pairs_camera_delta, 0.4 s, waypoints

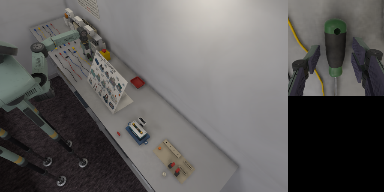R -528 -390 1581, -3 60 80, 87 -38 31, 50. Base. Camera 1094, 3 -59 -81

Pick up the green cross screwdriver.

position x=+0 y=+9 z=+12 rotation rx=-0.1 ry=+0.2 rz=+0.1 | base forward=+0 left=+1 turn_left=+0.0
